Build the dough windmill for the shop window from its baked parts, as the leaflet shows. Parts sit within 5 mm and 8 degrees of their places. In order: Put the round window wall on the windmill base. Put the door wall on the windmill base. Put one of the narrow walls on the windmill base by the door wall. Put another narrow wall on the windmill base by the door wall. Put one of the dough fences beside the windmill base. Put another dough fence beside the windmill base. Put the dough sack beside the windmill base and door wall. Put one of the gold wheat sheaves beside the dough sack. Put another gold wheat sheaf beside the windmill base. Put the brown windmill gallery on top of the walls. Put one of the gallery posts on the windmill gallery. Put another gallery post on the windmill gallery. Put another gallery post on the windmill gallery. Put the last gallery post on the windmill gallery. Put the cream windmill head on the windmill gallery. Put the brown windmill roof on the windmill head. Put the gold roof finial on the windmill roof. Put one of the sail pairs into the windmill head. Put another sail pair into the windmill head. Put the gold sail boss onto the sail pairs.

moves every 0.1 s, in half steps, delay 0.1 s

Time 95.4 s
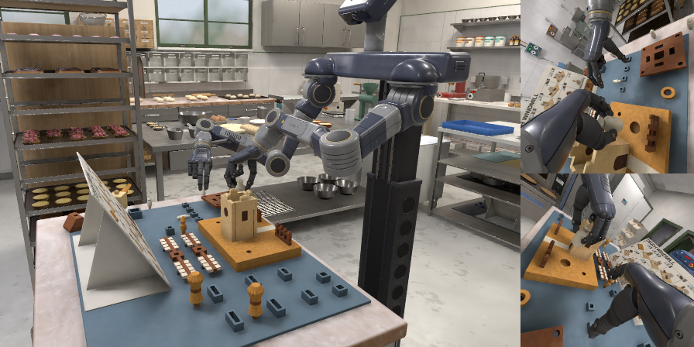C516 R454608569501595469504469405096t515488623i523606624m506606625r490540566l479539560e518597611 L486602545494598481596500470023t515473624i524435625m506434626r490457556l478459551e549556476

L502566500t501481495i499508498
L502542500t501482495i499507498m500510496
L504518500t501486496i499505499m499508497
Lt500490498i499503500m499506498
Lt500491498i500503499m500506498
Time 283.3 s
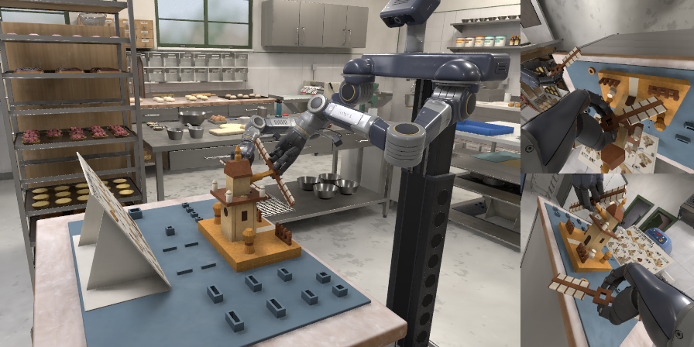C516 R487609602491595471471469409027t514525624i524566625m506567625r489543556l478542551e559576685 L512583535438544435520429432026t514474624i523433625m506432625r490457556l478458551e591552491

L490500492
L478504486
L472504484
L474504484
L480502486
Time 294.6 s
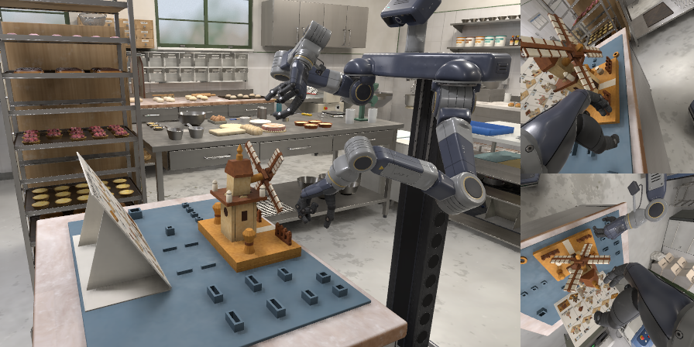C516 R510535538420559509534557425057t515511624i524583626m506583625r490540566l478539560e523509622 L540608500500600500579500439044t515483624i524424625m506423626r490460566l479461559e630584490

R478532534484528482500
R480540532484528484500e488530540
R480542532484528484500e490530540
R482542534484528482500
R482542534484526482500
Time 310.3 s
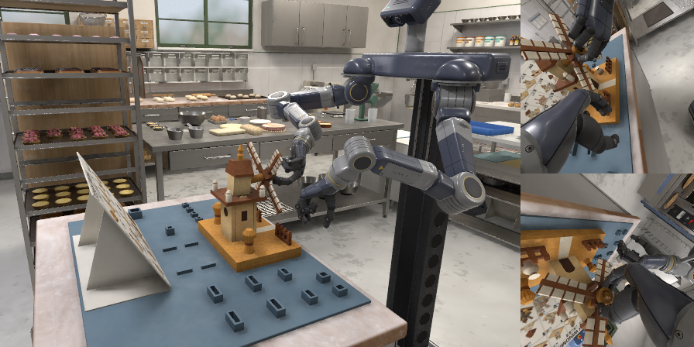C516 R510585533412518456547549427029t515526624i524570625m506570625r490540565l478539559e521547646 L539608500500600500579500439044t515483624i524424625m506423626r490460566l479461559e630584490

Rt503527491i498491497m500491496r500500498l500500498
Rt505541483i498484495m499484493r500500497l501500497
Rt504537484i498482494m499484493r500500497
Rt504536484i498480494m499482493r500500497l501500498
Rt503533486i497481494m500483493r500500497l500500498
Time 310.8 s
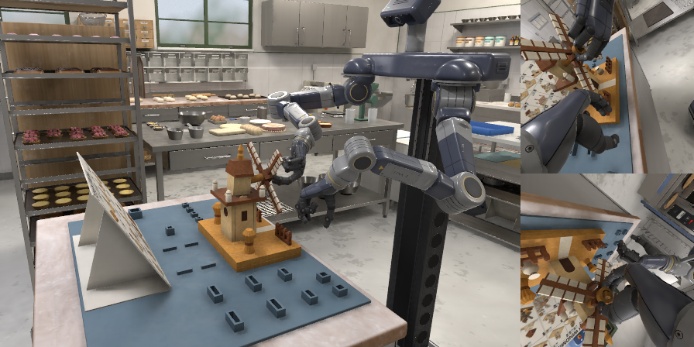C516 R510585533412518456547549427025t516529623i524569625m505568624r490540563l479540557e521547646 L539608500500600500579500439044t515483624i524424625m506423626r490460566l479461559e630584490

Rt503530488i497483495m501485494r500500497l500500498
R502498500t502526491i498486496m501488496r500500497l500500498
R500496498t501522493i498488497m501490497l500501498
R498494498t501519494i498490497m500492497r500501497l500501498
R498494498t501516495i498491498m500493498l500501498
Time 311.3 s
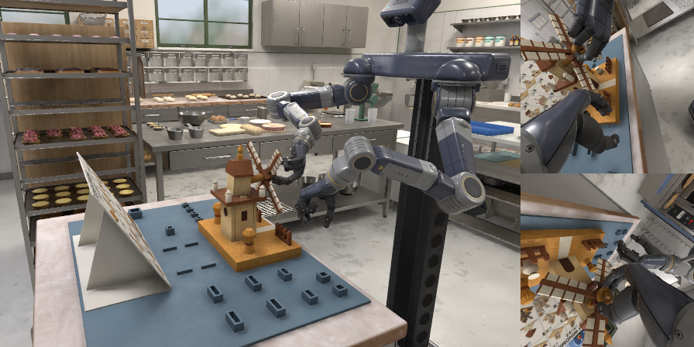C516 R510585533412519456547549427025t516528624i524568625m506568625r490540559l479540554e521547646 L539608500500600500579500439044t515483624i524424625m506423626r490460566l479461559e630584490

R498494498t500515496i499492498l500501498
Rt501517495i499491498m500492498r499501499
Rt501520494i498489497m500490497
Rt501522493i498488497r499502499
Rt501523493i498487497m500488496
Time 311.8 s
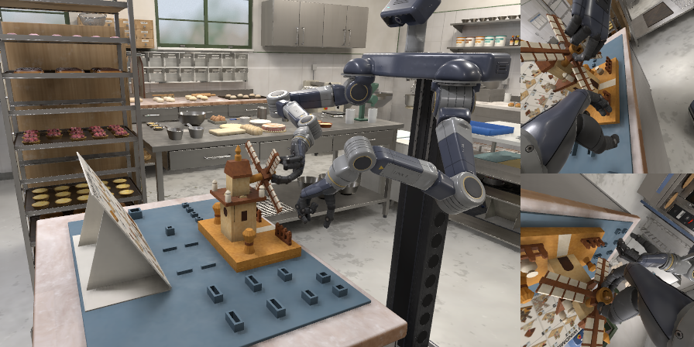C516 R510584532412519456547549427026t516528624i524568625m506569625r490541556l478542551e521546645 L540608500500600500579500439044t515483624i524424625m506423626r490460566l479461559e630584490

hold
hold
R502498502t501522493i498488497m500490496
Rt501520494i498489497m500491497
R502498502t501519494i498490497
Rt501518495m500492497
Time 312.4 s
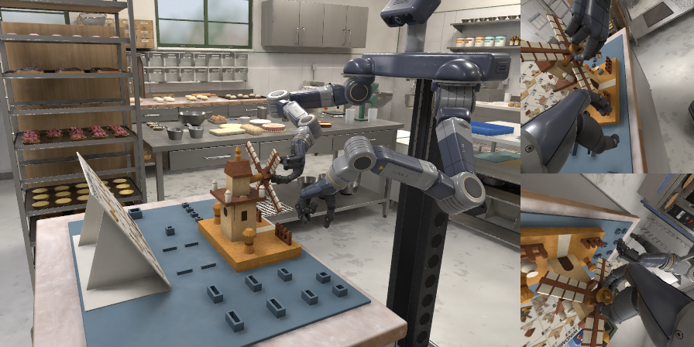C516 R510584532412519456547549427026t516527624i524568625m506568625r490543556l478542551e521546645 L540608500500600500579500439044t515483624i524424625m506423626r490460566l479461559e630584490

R502498502t501517495
hold
Rt501518495
hold
Rt500509498i499495499m500496499
Rt500501500i500500501m500499500
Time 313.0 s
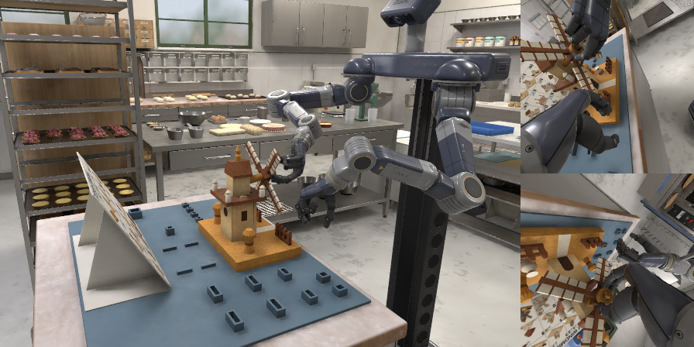C516 R510584532412519456547549427026t516527624i524568625m506568625r490543556l478542551e521546645 L540608500500600500579500439044t515483624i524424625m506423626r490460566l479461559e630584490

Rt500499500i500502500m500502500
Rt500498500i500503500m500503500
Rt500497500i500503500m500504500
Rt500491500i500508500m500508500r500499502l500499501
Rm500508500r501497503l500499504
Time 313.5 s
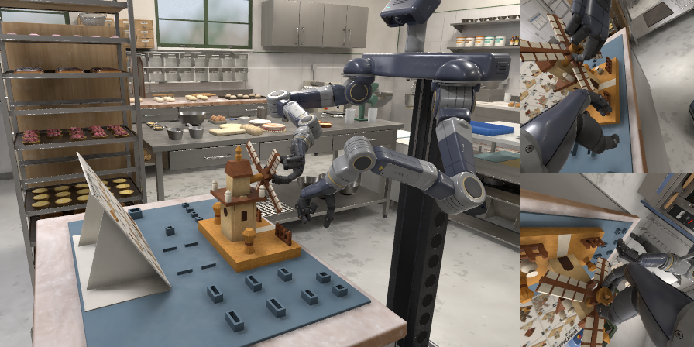C516 R510584532412519456547549427032t515524624i524572626m506571625r490543556l478542551e521546645 L539608500500600500579500439044t515483624i524424625m506423626r490460566l479461559e630584490

Ri500504500m500504500r500498506l500499503
Rr500499504l501499505
Rl501499504
Rr500500502l501499504
Rr500500502
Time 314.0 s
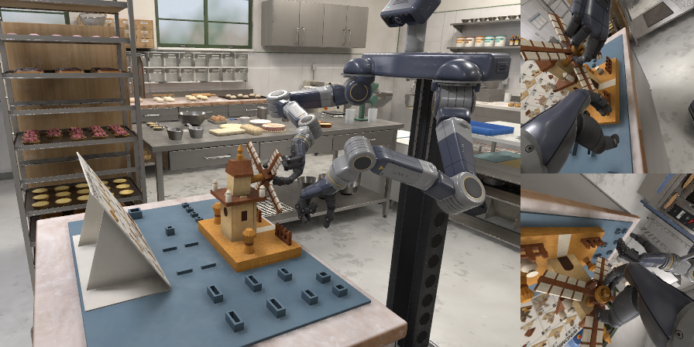C516 R510584532412519456547549427047t515516624i524578626m506578625r490540562l478540557e521546645 L539608500500600500579500439044t515483624i524424625m506423626r490460566l479461559e630584490

R512496506r500500502
R528494514r500500502l500500501
R540490522r500500502
R546490526
R550490526e500500504
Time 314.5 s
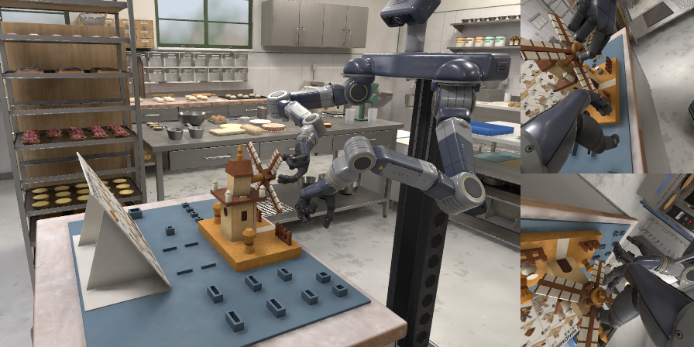C516 R515583535412518456547549427047t515516624i524578626m506578625r490540565l479539560e521547647 L539608500500600500579500439044t515483624i524424625m506423626r490460566l479461559e630584490

R550490524
R544490522
R540490520
R528492516
R514496508
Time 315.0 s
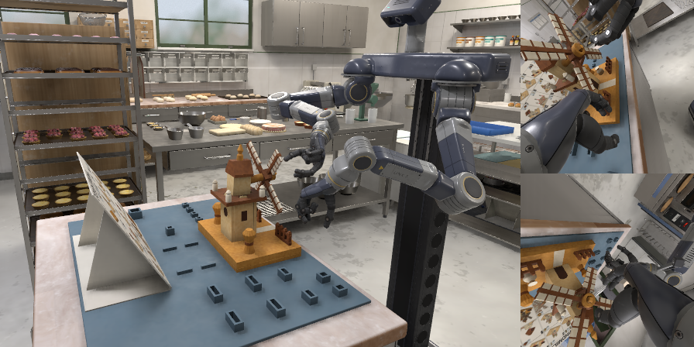C516 R527580541412518456547549427047t515516624i524578626m506578625r490540566l479539560e521548647 L540608500500600500579500439044t515483624i524424625m506423626r490460566l479461559e630584490

hold
R502500500
hold
hold
R482506492
R462512482
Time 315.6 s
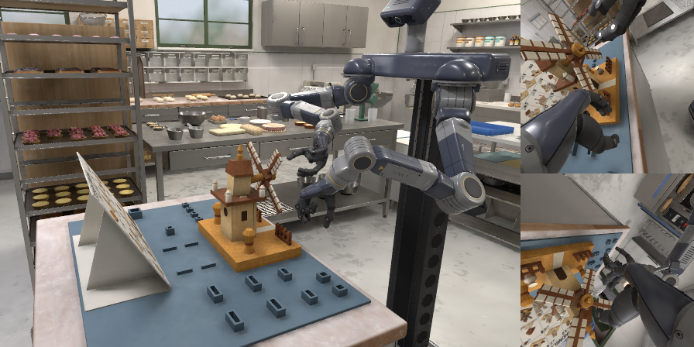C516 R528580541412519456547549427047t515516624i524578626m506578625r490540566l479539560e521548647 L539608500500600500579500439044t515483624i524424625m506423626r490460566l479461559e630584490

R450516478
R450516476
R452512476
R458510480
R470506486
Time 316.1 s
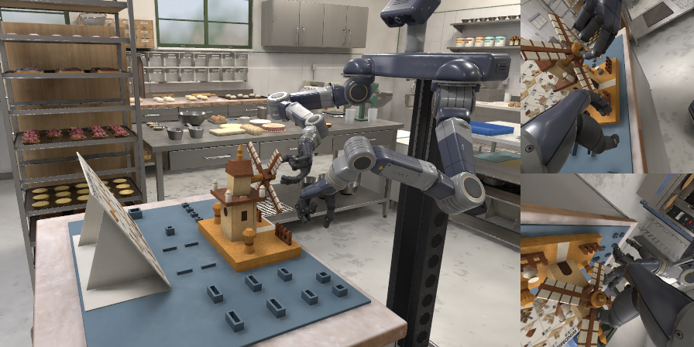C516 R514584535412518456547549427047t515516624i524578626m506578625r490540566l479539560e521548646 L539608500500600500579500439044t515483624i524424625m506423626r490460566l479461559e630584490

R480502490
R490500496
hold
hold
Rt500504500i499495500m501496500
Rt500511500i499488500m501488500
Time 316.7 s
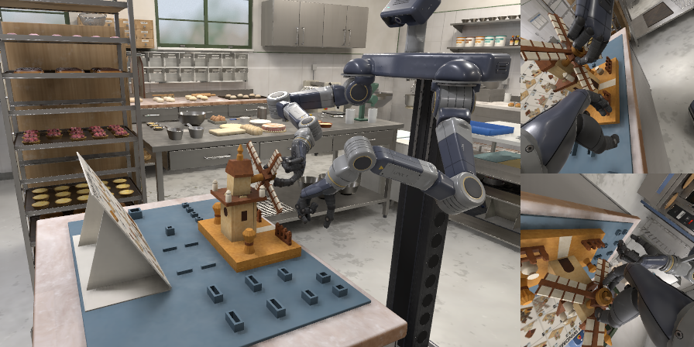C516 R510585533412518456547549427046t515516624i524577626m506578625r490540566l479539560e521547645 L540608500500600500579500439044t515483624i524424625m506423626r490460566l479461559e630584490

Rt500511499i499494499m500495499l500500499
Rt499501500i500497500m500498500l501500500
Rt500502499i500496499m500498499
Rt501519495i499487497m500489497r500500498l500500499
Rt504535487i498480494m499482494r500500497l500500497
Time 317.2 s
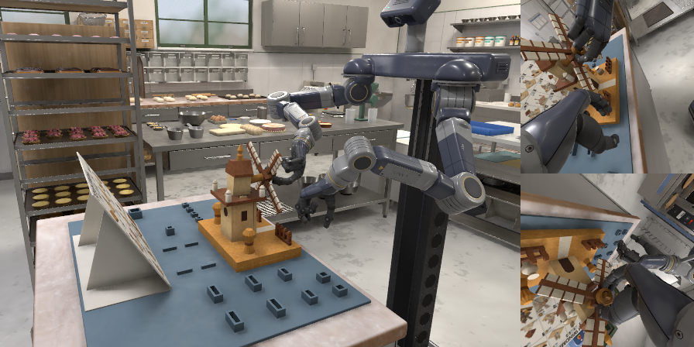C516 R510585533412519456547549427029t515524624i524568625m507569625r490540566l479539559e521547646 L539608500500600500579500439044t515483624i524424625m506423626r490460566l479461559e630584490

Rt504535487m499483494
Ri498482494r500500497l501501497
Rt504531488i498484494m499485494r500500497
Rt503527490i498486495m499487495l501501498
Rt503522493i498488497m500489496r500500497l500500498
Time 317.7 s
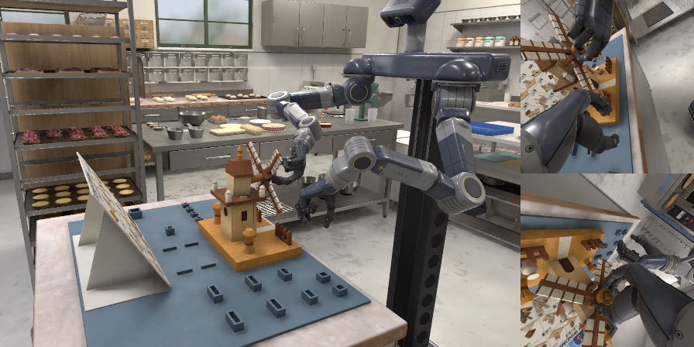C516 R510585533412519456547549427025t515526624i524566625m506567625r490540561l479540555e521547645 L540608500500600500579500439044t515483624i524424625m506423626r490460566l479461559e630584490

Rt502519495i498490498m500491497l500500498
R500496500t502516496i498491498m500492498r500501497l500500498
R498494498t501514496i498492498m499493498l500501498
R498494498t501512497i499493498m500494498
R498494498i499494498m500495498r500501499l500501499
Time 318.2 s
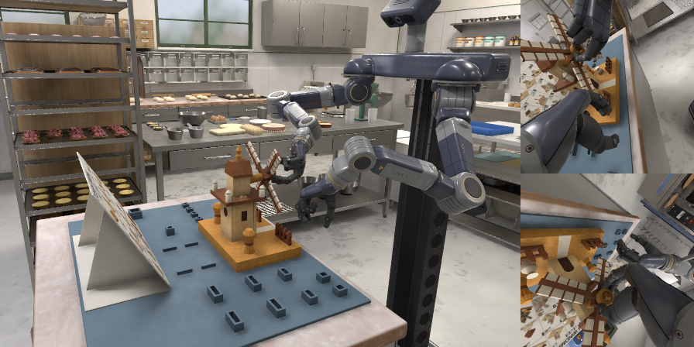C516 R510585532412519456547549427026t515525624i524566625m506567625r490541557l479541552e521547645 L540608500500600500579500439044t515483624i524424625m506423626r490460566l479461559e630584490

Rt501514497i499492498m500494498l500501499
Rt502517496m500493498r500501499
Rt502519495i499491498m500492498r499501499
Rr499502499
Rt502517495m499492497
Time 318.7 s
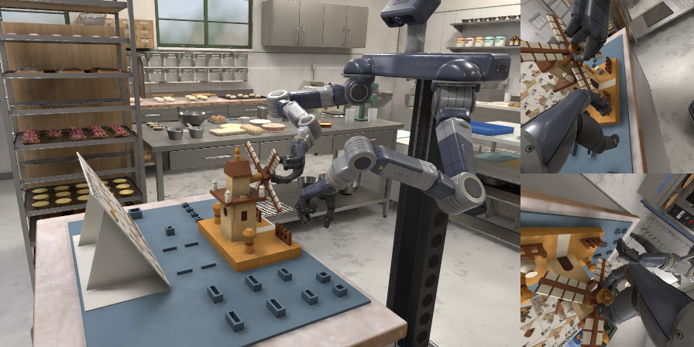C516 R510584532412519456547549427026t515525624i524566626m507567625r490542556l478542551e521546645 L540608500500600500579500439044t515483624i524424625m506423626r490460566l479461559e630584490

Rt502516496m499493497
R502498500t502515496i498492497
Rt501514497i498492498
R504498500t501515496
Rt501518495i499491497
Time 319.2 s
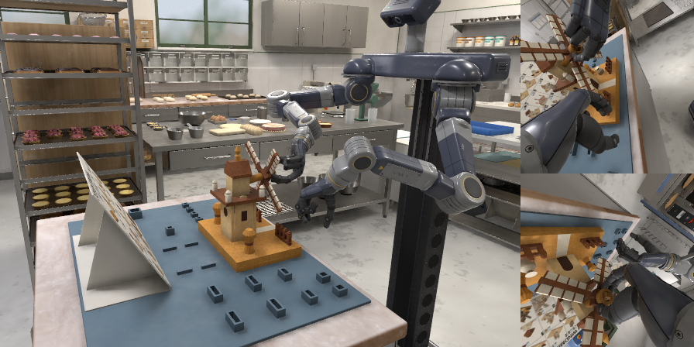C516 R510584532412519456547549427027t515525624i523566625m506567625r490543556l478542551e521546645 L539608500500600500579500439044t515483624i524424625m506423626r490460566l479461559e630584490

Rm500492497
hold
Rt502519495i499490498
Rt502520494m500491497
Rt501516496i499492498m500493498
Rt500505499i499497499m500498499
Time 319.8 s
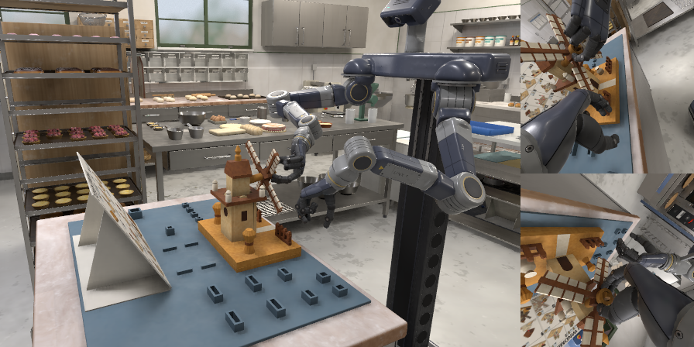C516 R510584532412519456547549427026t515525624i524566625m506567625r490543556l478542551e521546644 L539608500500600500579500439044t515483624i524424625m506423626r490460566l479461559e630584490

Rt500499500i500501499m500501500
Rt500498500i500502500m500502500
Rt500497500i500503500m500503500
Rt500496500i500504500m500504500
Rt500493500i500508500m500507500r500498504l501498503
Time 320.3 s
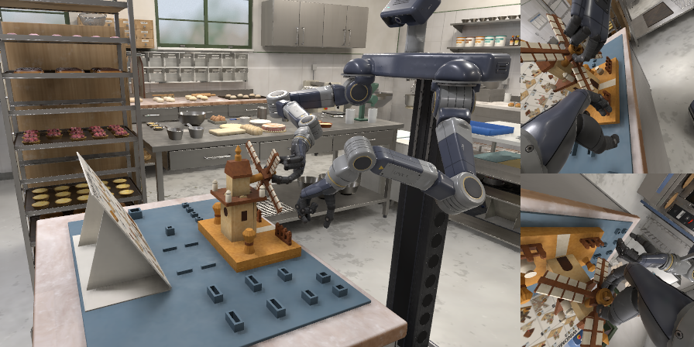C516 R510584532412519456547549427031t515523624i524569625m507570625r490543556l478542551e521546644 L539608500500600500579500439044t515483624i524424625m506423626r490460566l479461559e630584490

Ri500507500m500506500r500499503l501497504
Ri500505500r500498507l500499504
Rt500499500m500502500r500500504l500499502
Rr500500504l500500502
Rr500500502
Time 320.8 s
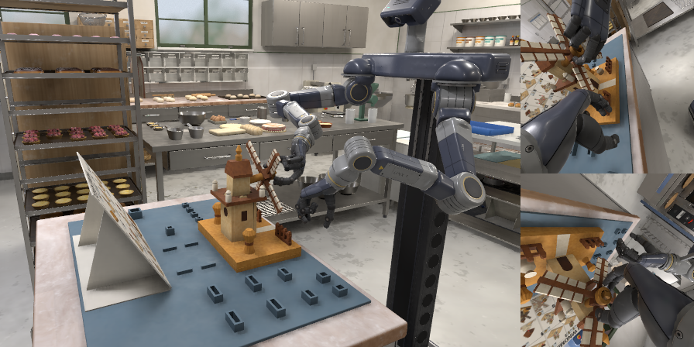C516 R510584532412519456547549427046t515516624i524577625m507577625r490541562l478540555e521546644 L539608500500600500579500439044t515483624i524424625m506423626r490460566l479461559e630584490

R504498504r500500502l501500502
R520496510r500500502
R536492518l500500502
R544490524r500499501l500500502e502502506
R548490526e502502504
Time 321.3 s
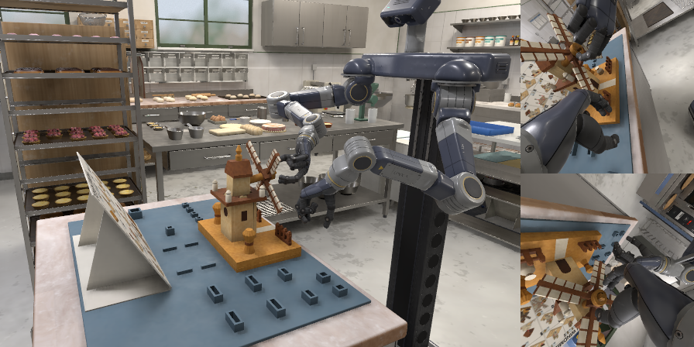C516 R515583534412518456547549427046t515516624i524577625m507577625r490541565l478539558e521547645 L539608500500600500579500439044t515483624i524424625m506423626r490460566l479461559e630584490

R548490526e502504504
R548490524
R542490522
R536492518
R522494512
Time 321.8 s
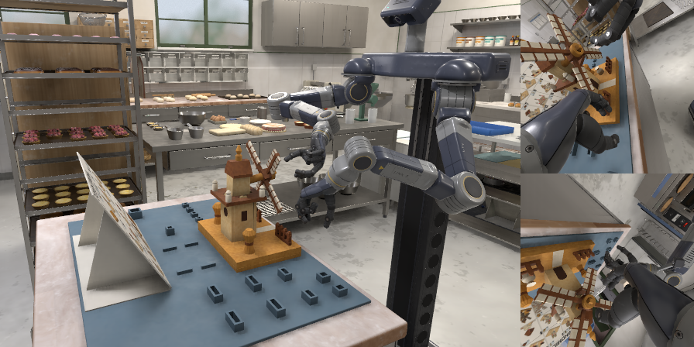C516 R527580540412518456547549427046t515516624i524577625m507577625r490540566l478539559e521548647 L540608500500600500579500439044t515483624i524424625m506423626r490460566l479461559e630584490

hold
hold
hold
hold
hold
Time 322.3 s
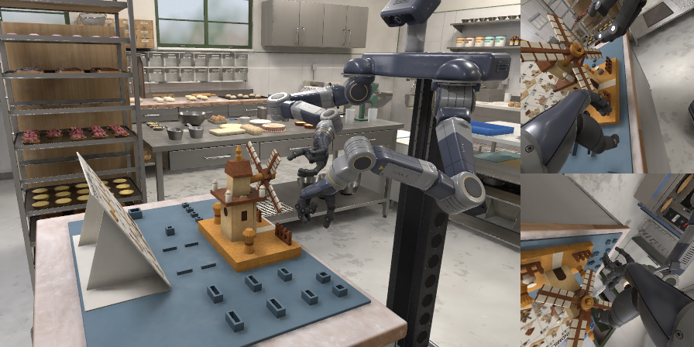C516 R529580541412519456547549427046t515516624i524577625m507577625r490540566l478539559e521548646 L539608500500600500579500439044t515483624i524424625m506423626r490460566l479461559e630584490

hold
hold
hold
hold
hold
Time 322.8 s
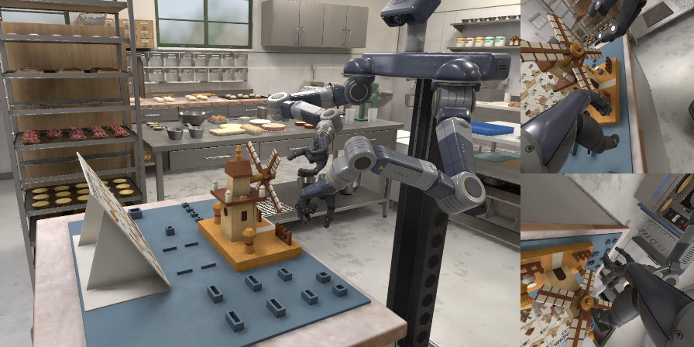C516 R529580541412518456547549427046t515516624i524577625m507577625r490540566l478539559e521548646 L540608500500600500579500439044t515483624i524424625m506423626r490460566l479461559e630584490

done
